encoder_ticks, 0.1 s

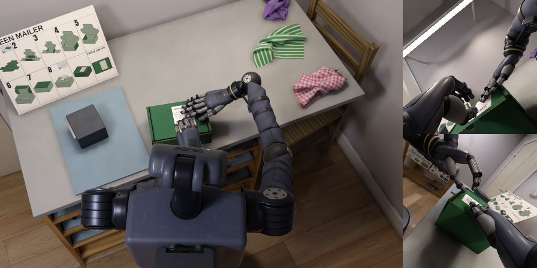R joints 51 12 -31 52 87 -92 -84, 574 -54 840, -10 31 -94, -24 91 33, 30, tips 56 104 74, 27 143 98, 5 154 101, -18 146 97, -40 123 85. L joints 25 11 -75 112 115 96 -111, 479 17 918, 78 26 -58, -57 -9 -81, 18, tips 15 -30 124, 21 -63 125, 4 -63 125, -13 -64 122, -27 -66 110. Torso joints 670. Base. Camera -381 -42 2307, 52 1 -86, 2 -100 0
2628,2181,1691,2636,3042,996,1089,30,56,104,74,27,143,98,5,154,101,-18,146,97,-40,123,85,2334,2177,1196,3327,3354,3144,786,18,15,-30,124,21,-63,125,4,-63,125,-13,-64,122,-27,-66,110,670,0,0,2048

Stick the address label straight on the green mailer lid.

2632,2178,1676,2632,3022,1002,1100,15,56,104,74,28,144,95,2,144,111,-18,143,100,-39,122,85,2335,2177,1197,3325,3356,3142,787,18,15,-30,124,21,-63,125,5,-63,125,-13,-64,122,-27,-66,109,669,0,0,2048
